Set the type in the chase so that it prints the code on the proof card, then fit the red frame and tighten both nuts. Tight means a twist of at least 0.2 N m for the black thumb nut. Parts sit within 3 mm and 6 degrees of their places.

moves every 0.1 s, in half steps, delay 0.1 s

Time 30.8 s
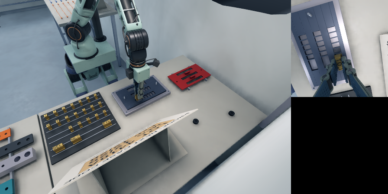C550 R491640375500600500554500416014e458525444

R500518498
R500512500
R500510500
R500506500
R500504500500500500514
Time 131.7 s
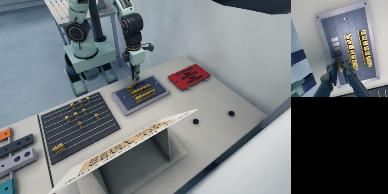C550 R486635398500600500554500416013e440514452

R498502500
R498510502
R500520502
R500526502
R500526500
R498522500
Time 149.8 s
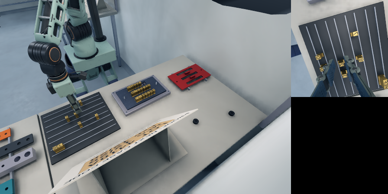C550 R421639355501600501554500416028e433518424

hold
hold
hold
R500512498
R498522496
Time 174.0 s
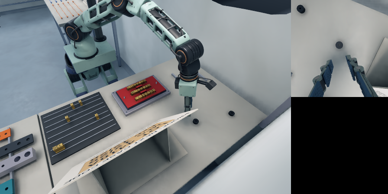C550 R549638350522597493467500405040e479555423

R537534476493502482500
R519530489493500486500
R508516498
R502504500
hold
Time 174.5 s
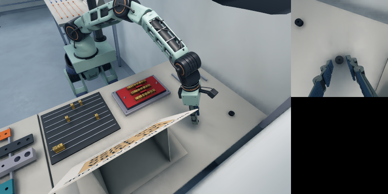C550 R556645346532594488466500406040e480559421

hold
R506512500
R512526497
R510530497
R508524498
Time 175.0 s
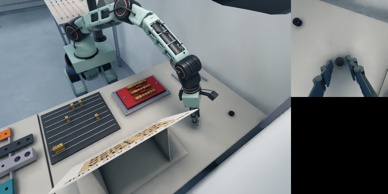C550 R558648346532594488466500406040e481562420

R504518500
R502516498
hold
hold
R500510500500500500460
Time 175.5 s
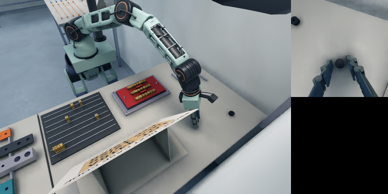C550 R559651345533594488466500406040e482564419

hold
hold
R500510498
hold
hold
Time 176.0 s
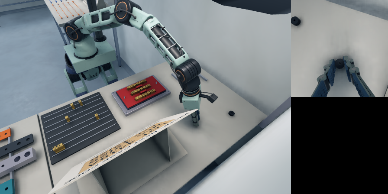C550 R559651346533594489467500406025e482564419

R496498498
R490474501
R484448503500494502500
R482430507500484502500
R477436513500476500500e480458507
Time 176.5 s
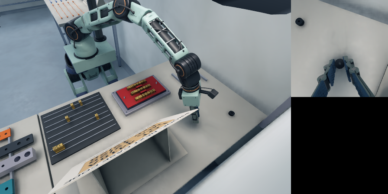C550 R557646346533594489468500405024e480560420

R468448526500472500500
R459464545500468500500
R448480561502466502500
R438490572502464502500
R433496578502462502500
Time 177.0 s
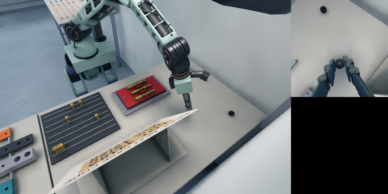C550 R546634357535594499498499400024e473545425

R433500578500462502500
R433502578500460502500
R433500578502460502500
R433500578502462504500
R435500576502462504500
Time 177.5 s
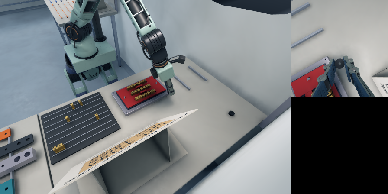C550 R529633377534594510530499405024e459528433

R437500576502464502500
R442502566502466502500
R451508555500468502500
R466514540500472502500
R479518523502478502500
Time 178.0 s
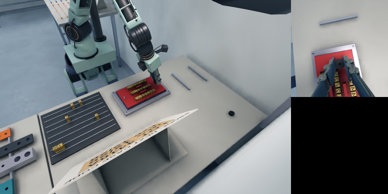C550 R512634397528594520562499421024e447519438

R489514511502486502500
R496508504
hold
hold
hold
R510502507
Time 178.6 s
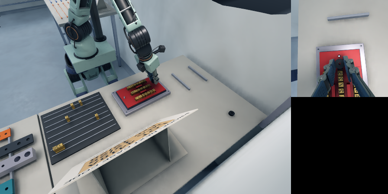C550 R510637399525594523568500427024e447520437

R519506515e513504509
R521508517e515506511
R515508513
R506508506
R502508502
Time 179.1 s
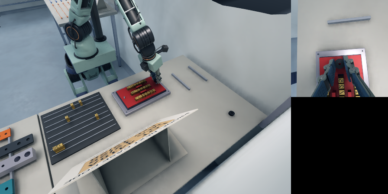C550 R514638402525594523568500427024e450521439

R500506500
R500506500
R498504498
R498502498
R498500500
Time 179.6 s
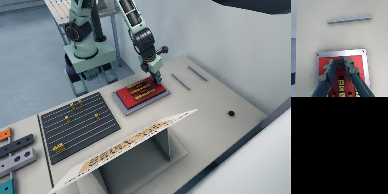C550 R514640403525594523568500427024e451521438

R498500502
R502502504
R506502502
R506500498
R502500494
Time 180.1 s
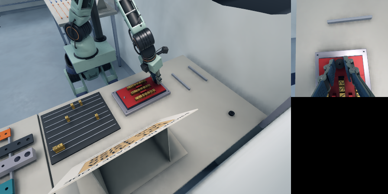C550 R514641403525594523568500427024e451521438

R500500494
R496500496
R496500500
R498500504
R500502502
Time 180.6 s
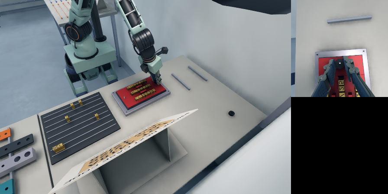C550 R514641403525594523568500427024e451521438

R502504500
hold
hold
hold
R500502498
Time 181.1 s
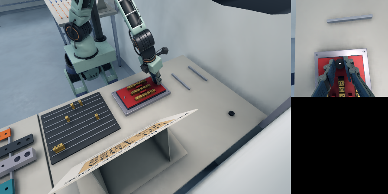C550 R514641403525594523568500427024e451522438

R500506498
R500506500
R500506500498500500518
hold
hold
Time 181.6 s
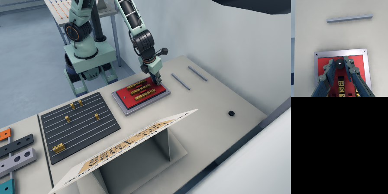C550 R514642403525594523568500427029e451522438

hold
R500498500500492500500
R502494500496458502500
R502492500490420507500
R502494500486402507500
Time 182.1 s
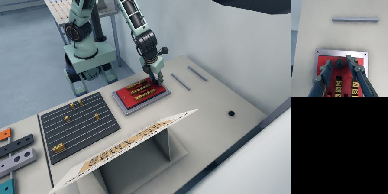C550 R514642403519595525582499443042e453523437

R502496500486400505500
R500498500486400503500
R502500500486402501500
R502498502488402497500
R500498502488398493500
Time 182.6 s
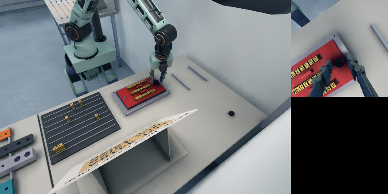C550 R515641403495598519597500524042e459527435

R500498500489402491500
R500498500491402491500e483484511
R500500500493400488500
R500498502495400486500
R500500500497398488500
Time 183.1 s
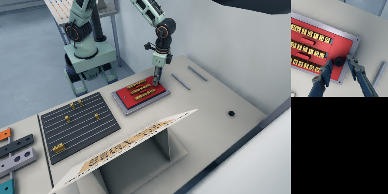C550 R515641403495600502528500596042e455524437

R500500500500400492500
R500500500500400496500
R500500500500400498500
R500500500500400500500
R500500500500400500500
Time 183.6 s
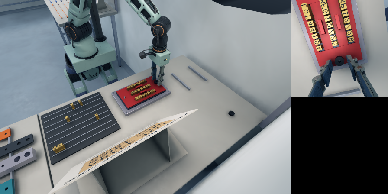C550 R515641403500600499438501579042e449522433

R500500500500400500500
R500500500500398500500e493502484
R500500500500400500500
R500500502500408500500
R500500500500440500500
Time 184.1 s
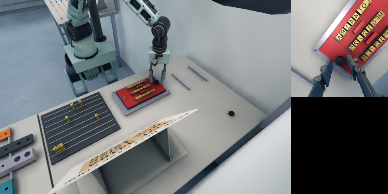C550 R515641403500600500400500506042e446522428

R500500500
hold
hold
R498504500
R496506500500500500460
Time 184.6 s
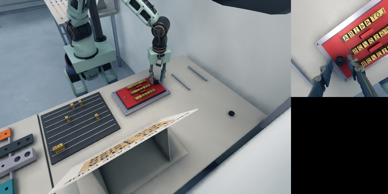C550 R515641403500600500402500479042e445522426

R498504498500500500460
R500500498500500500460
R500500500
hold
hold
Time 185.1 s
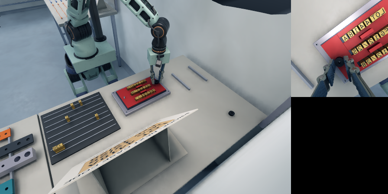C550 R514641403500600500402500479026e445522426

hold
R500502500
R500504500500508500500
R500504500500546500500
R500504500500588502500
R500504500500608502500
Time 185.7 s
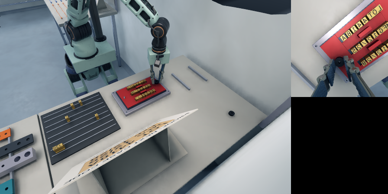C550 R514641403501600500400501493026e446522427

R498504500500610500500
R498504500500612500500
R498504500500612500500
R498504500500612500500
R498504500502612500500
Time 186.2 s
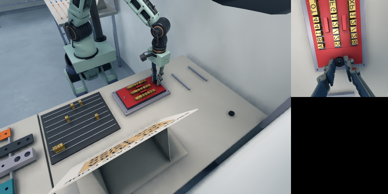C550 R514641403500600500442501582026e449522433

R498504500502612500500
R498504500500612500500
R498504500500612502500e518504529
R498504500500614502500
R498504500500614500500
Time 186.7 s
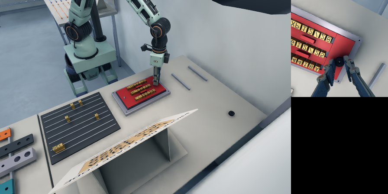C550 R514641403500600500541500591026e452522439

R498504500500612500500
R498504500500612500500
R498504500500614500500
R498504500500612500500
R498504500500614500500
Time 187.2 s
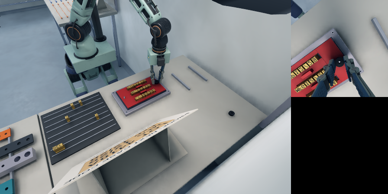C550 R514642403500600500598500521026e455523445

R498504500500612500500
R498504500500612500500
R498504500500612500500e520510531
R498504500500614500500
R498504500500610500500
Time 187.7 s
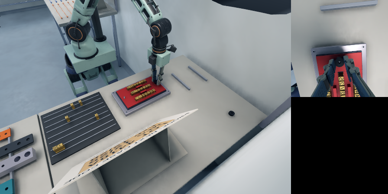C550 R514642403500600500559500419025e459524452

R498504500500612500500
R498504500500614500500
R498504500500606500500
R498504498500566502500
hold
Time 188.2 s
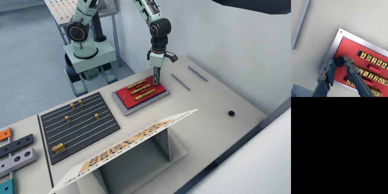C550 R514642403501600500470501405025e464527460

hold
hold
R498504498498502500514
hold
R500502500500500500500
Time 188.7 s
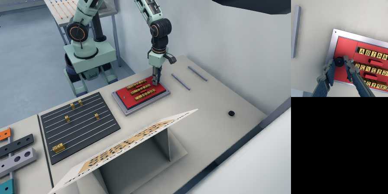C550 R514642403500600500453500412026e464528460

hold
R500498500500492500500
R500498500500476500500
R500498500500450500500
R500498500500420500500
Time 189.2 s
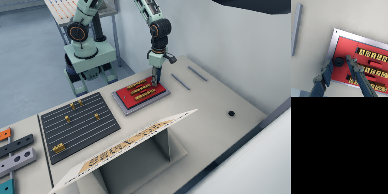C550 R514642403500600500460500409040e464528460

R500498500500400500500
R500500500500392500500
R500500500500394500500e487492479
R500500500500392502500
R500500500500392502500
